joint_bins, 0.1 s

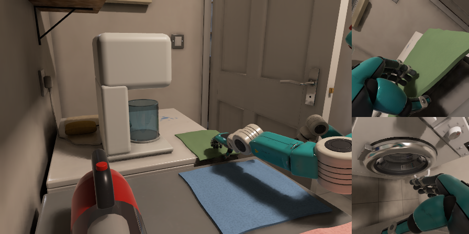R joints -6 20 -8 145 8 -95 21, 261 -143 752, -7 0 -100, 100 0 -7, 63, tips 10 -8 81, 14 69 82, 3 70 83, -8 70 80, -19 69 68. L joints 77 54 -76 92 100 -24 -24, 458 110 859, 32 -34 -88, -61 64 -47, 30, tips 10 -11 82, 14 -51 83, 2 -51 82, -8 -51 80, -18 -53 72. Torso joints 255. Camera 293 816 1169, 40 -88 -27, -91 -41 0

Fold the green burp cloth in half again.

128 128 128 128 128 128 128 255 128 128 128 128 128 128 128 128 128 128 128 128 128 128 128 128 128 128 128 127 128 129 121 128 128 128 128 128 128 128 128 128 128 128 128 128 128 128 128
